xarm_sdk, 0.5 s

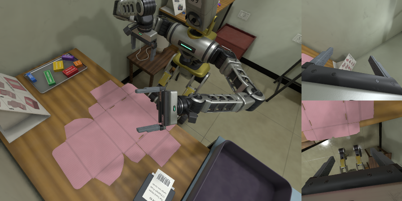R 391 -101 1032, 0 0 -100, 0 -100 0, 110. L 682 142 1107, 84 -51 19, -47 -52 71, 110. Base. Camera 869 283 1500, -50 -30 -82, -64 76 11
right.set_servo_cartesian([391.0, -101.4, 1031.6, -180.0, 0.0, -0.1])
right.set_gripper_position(850)
left.set_servo_cartesian([682.1, 141.6, 1107.2, 75.4, -42.6, 68.6])
left.set_gripper_position(850)
base.move(0.0, 0.0, 0.0)

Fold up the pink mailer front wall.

right.set_servo_cartesian([391.1, -101.4, 1031.5, -180.0, 0.0, 0.0])
left.set_servo_cartesian([651.7, 75.4, 1036.7, 174.6, -78.8, -48.4])
